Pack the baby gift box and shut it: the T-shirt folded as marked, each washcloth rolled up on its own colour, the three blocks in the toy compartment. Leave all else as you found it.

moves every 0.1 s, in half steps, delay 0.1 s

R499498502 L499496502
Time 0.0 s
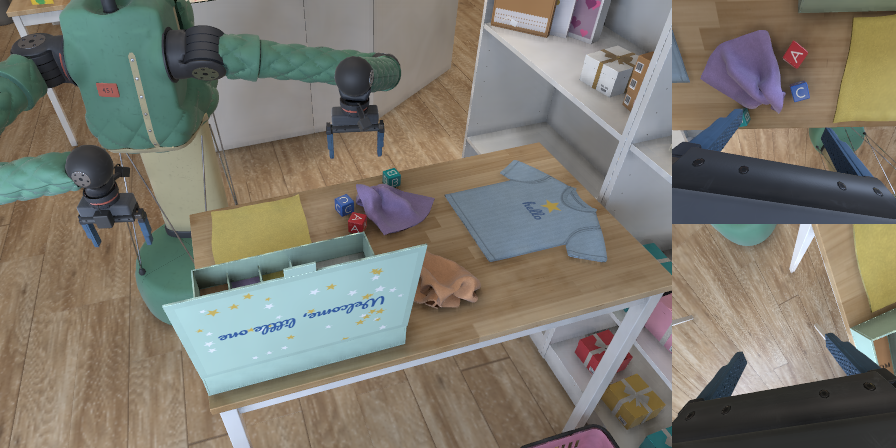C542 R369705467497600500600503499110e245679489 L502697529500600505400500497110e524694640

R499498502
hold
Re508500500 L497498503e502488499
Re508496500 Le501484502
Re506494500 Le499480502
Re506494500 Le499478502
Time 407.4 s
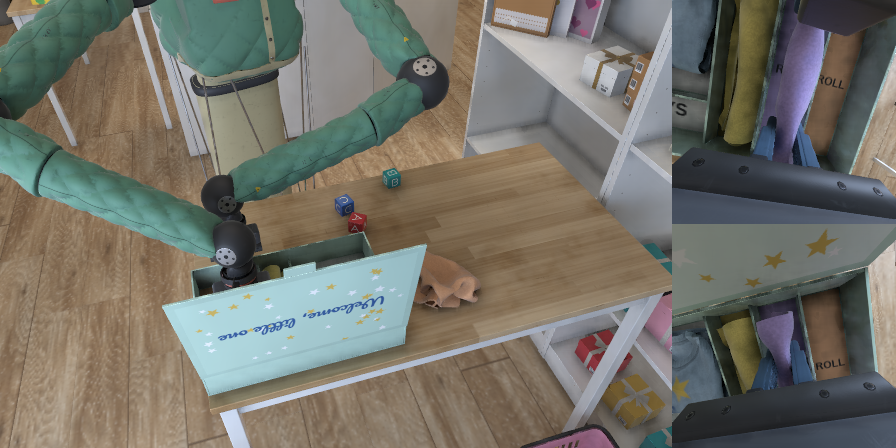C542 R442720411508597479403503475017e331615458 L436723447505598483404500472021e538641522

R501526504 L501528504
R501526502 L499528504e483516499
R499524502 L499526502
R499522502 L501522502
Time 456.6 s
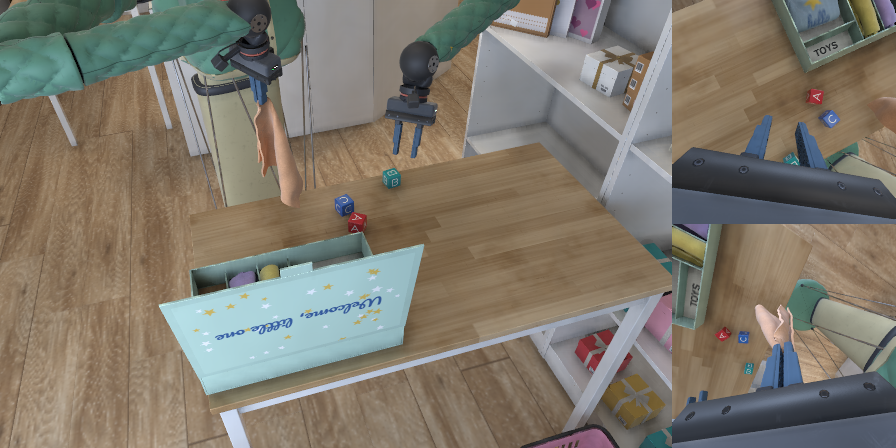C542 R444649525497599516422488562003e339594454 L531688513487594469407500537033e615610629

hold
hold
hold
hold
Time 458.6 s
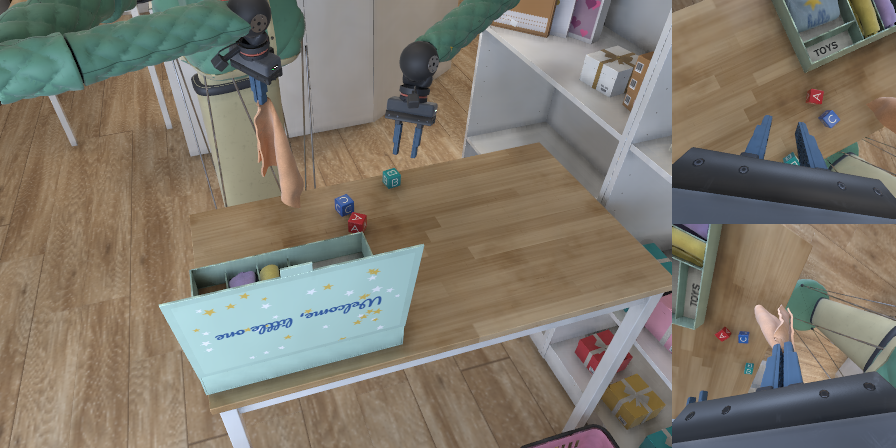C542 R444649525497599516422488562003e339594454 L531688513487594469407500537033e615610629

R503526472 L476502509504492499500
R503536466 L469504509506492498500
R503538466 L469504507506490498500
R505538467 L469504509506490498500
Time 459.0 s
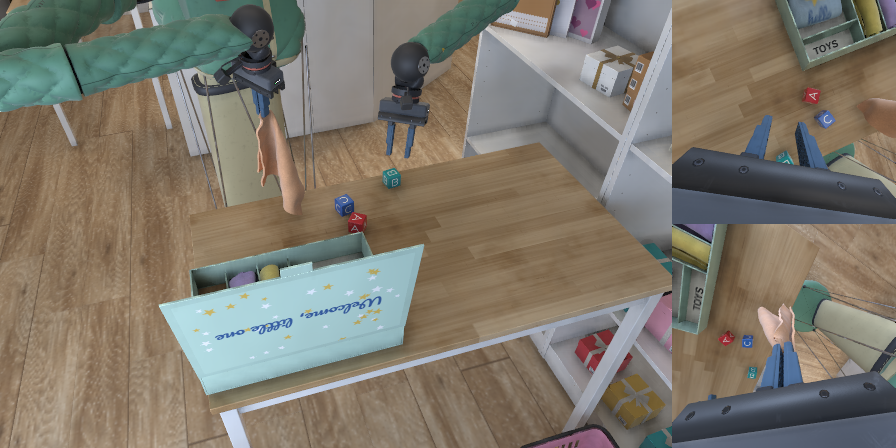C542 R445655519497599516422488562003e337598455 L526689515490595471405499532033e615612626

R506538469 L465504510506490498500
R505540472 L465504510506490498500
R503542474e501518502 L465504510506490498500
R504548476 L465504510506490498500
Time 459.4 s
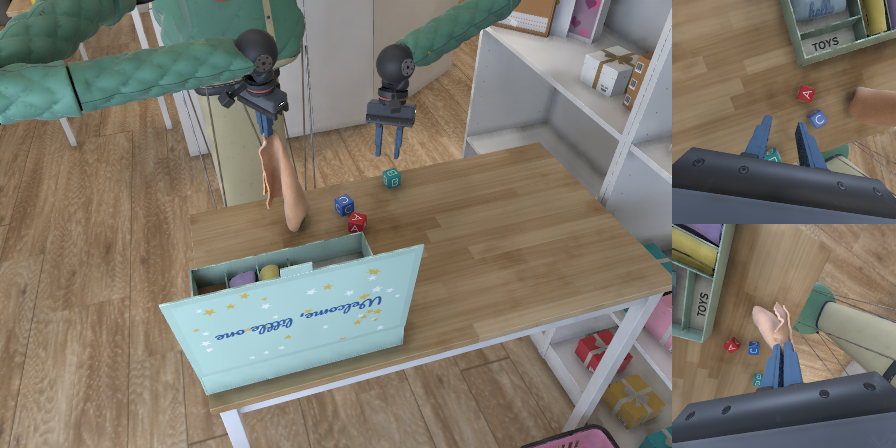C542 R447665512497599516422488562003e336603455 L520690517493596475403499524033e614614619

R504550478 L465504510506490498500e492510457
R504548476 L463506508504490499500e489508453
R503542474 L463508508503490497500e490514455
R503542472498496499500 L465508508506490498500
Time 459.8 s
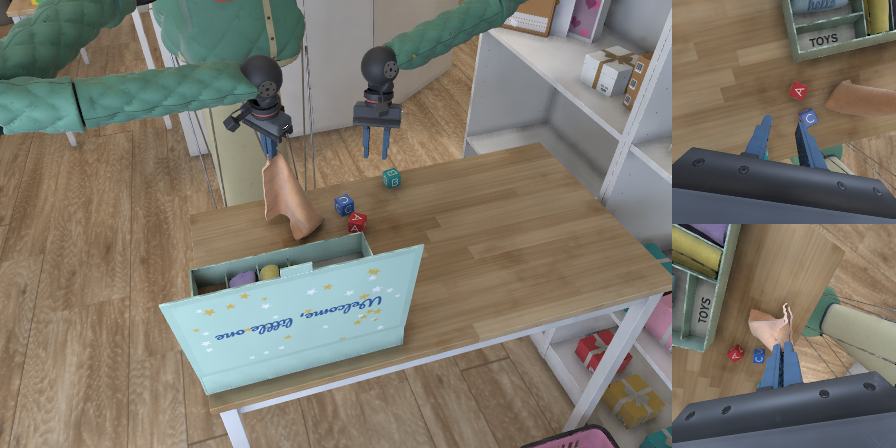C542 R449675506497599516422488562003e336607456 L513692518495597478401499517033e612616611

R503542474498492499500 L462508506506490500500
R505540474498490499500 L464508504504490499500
R507542473499490498500 L462508504504490499500
R506540471499490498500 L462506504504492501500
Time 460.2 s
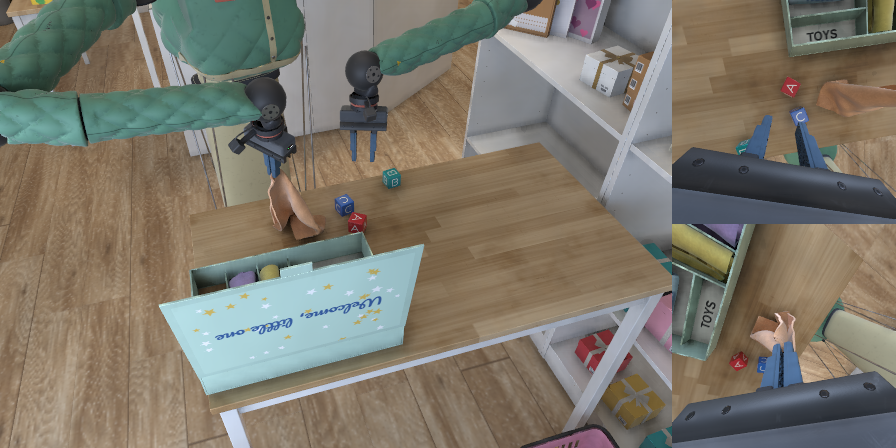C542 R450686499497599515418489557003e336613456 L504695519498598481400499508033e609622600

R505538472498490499500 L460508505504492501500
R502538470497490497500 L458508506504490499500
R504538470497490497500 L458508506504490499500
R506534469499490496500e510512499 L457508504504490501500e479516454
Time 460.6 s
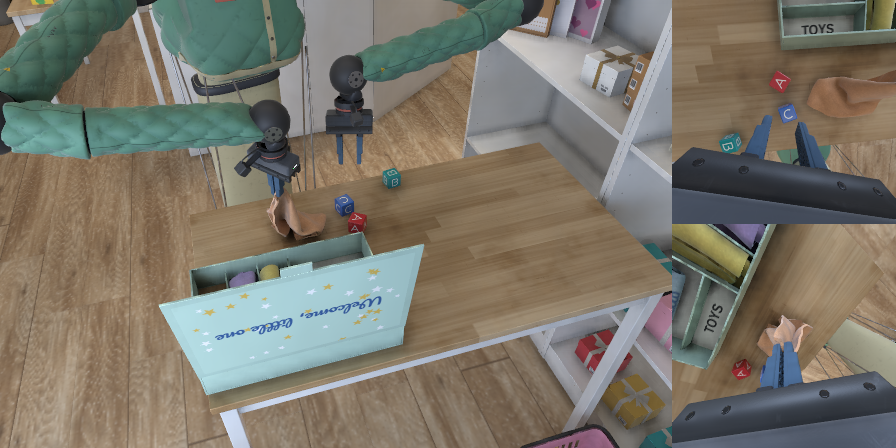C542 R451694493498599514415491551003e336616457 L497696520499599484400499502033e606625593

R509534473499488498500 L457510504504490501500
R507532473497482497500 L455510504504490499500
R506530476496476495500 L455510504504490499500
R505530474496472495500 L455508504504490501500
